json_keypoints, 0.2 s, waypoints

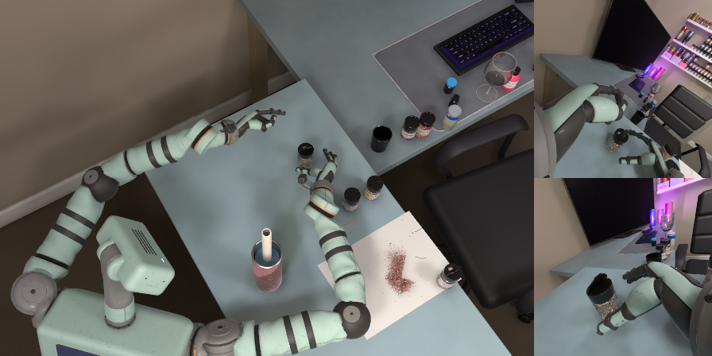R 733 -326 54, 55 65 -53, 77 -64 0, 81, tips 13 -9 104, 17 87 105, 3 88 106. L 718 -226 203, -1 -95 -31, -99 -3 12, 0, tips 27 -65 79, 24 -92 102, 4 -34 54. Camera -61 -415 1552, 43 12 -90, 25 -97 -1
{"right": {"points": [667.3, -403.5, 117.6, 694.5, -293.3, 53.9, 771.6, -358.0, 54.4], "thumb": [12.5, -9.0, 103.7], "index": [17.3, 86.8, 105.0], "middle": [3.4, 88.3, 105.6]}, "left": {"points": [718.9, -111.4, 239.8, 707.9, -225.8, 204.0, 727.7, -225.2, 201.6], "thumb": [27.1, -65.3, 79.0], "index": [23.7, -91.8, 102.4], "middle": [4.4, -33.9, 53.8]}}

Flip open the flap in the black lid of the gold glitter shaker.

{"right": {"points": [648.6, -426.2, 142.9, 675.4, -316.0, 79.1, 752.6, -380.5, 79.4], "thumb": [12.6, -10.6, 103.6], "index": [17.3, 89.3, 104.4], "middle": [3.4, 89.7, 105.5]}, "left": {"points": [718.9, -111.6, 239.4, 707.8, -226.0, 203.6, 727.6, -225.4, 201.2], "thumb": [27.0, -65.3, 79.0], "index": [24.2, -92.4, 102.1], "middle": [4.4, -33.9, 53.7]}}
